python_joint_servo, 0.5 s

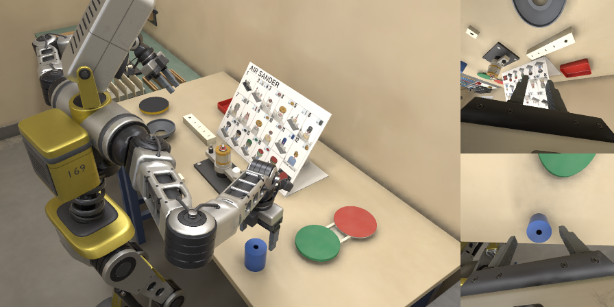R joints 69 115 -81 135 89 -76 16, 219 -421 106, 1 0 -100, 7 -100 0, 85. L joints 87 75 -82 117 105 -57 160, 440 209 203, 33 -56 -76, 86 51 0, 36. Torso joints 436. Base. Camera -330 -886 934, 55 57 -62, 72 -69 0
right.servo_j([1.204, 2.012, -1.418, 2.353, 1.555, -1.328, 0.281])
right.gripper.move(0.085)
left.servo_j([1.519, 1.305, -1.433, 2.049, 1.824, -0.987, 2.791])
left.gripper.move(0.036)
torso.move(0.436)
base.move(0.000, 0.000, 0.000)

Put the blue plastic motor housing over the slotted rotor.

right.servo_j([1.197, 2.044, -1.430, 2.353, 1.551, -1.317, 0.242])
left.servo_j([1.519, 1.305, -1.433, 2.050, 1.823, -0.987, 2.792])
